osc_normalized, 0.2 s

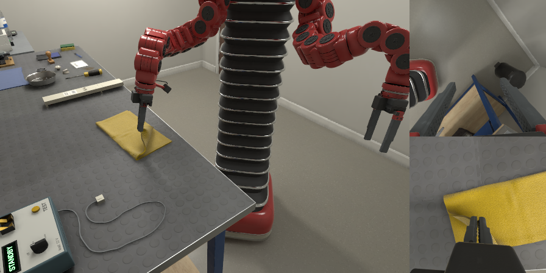R 489 -393 974, 21 -19 -96, -82 -56 -7, 3. L 542 370 1033, 24 -7 -97, 97 7 23, 80. Camera 1235 -34 1496, -80 -13 -58, -16 99 0

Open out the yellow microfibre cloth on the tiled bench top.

[0.058, -0.061, 0.018, -0.047, 0.004, 0.207, 0.94, 0.000, 0.000, 0.000, 0.000, 0.000, 0.000, -1.00]
